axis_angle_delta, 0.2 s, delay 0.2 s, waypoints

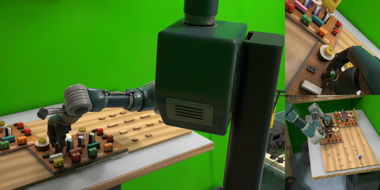R 497 -126 52, 2 -3 -100, 84 -55 3, 14, tips 16 32 124, 24 60 124, 6 61 124, -11 43 56, -22 42 51. Base. Camera -150 931 705, 31 -88 -36, -94 -35 4

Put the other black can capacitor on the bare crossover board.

position: 0.0 0.0 0.0; rotation: 0.36 0.57 0.74 0.8; thumb: 0.0 -0.1 0.0; index: 0.0 0.1 0.0; middle: 0.0 0.1 0.0; ring: 0.0 0.0 0.0; little: 0.0 0.0 0.1
base: 0.0 0.0 0.0
